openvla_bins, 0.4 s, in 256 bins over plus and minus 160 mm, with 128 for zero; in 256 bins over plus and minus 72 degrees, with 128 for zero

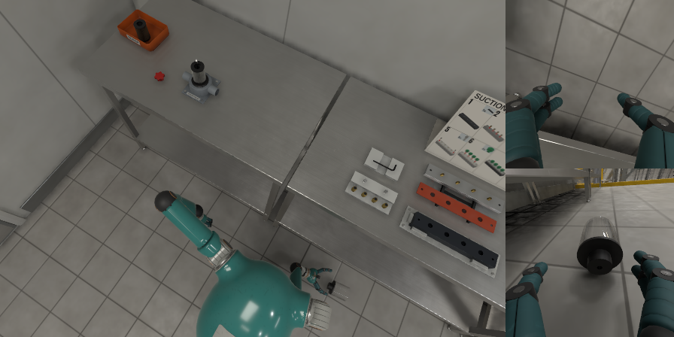R 464 707 1918, 87 43 24, -33 87 -36, 126, tips 0 -72 145, 12 71 146, -12 71 146. L -301 312 1791, -5 39 92, -98 -20 4, 81, tips 0 50 145, 12 -49 147, -12 -48 146. Base. Camera 2088, 4 -38 -92

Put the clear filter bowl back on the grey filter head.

131 134 129 128 129 129 235 128 134 128 128 121 128 128 122 128 128 128 128 128 128 128 165 128 128 128 128 128 128 128 128 128 128 128 128
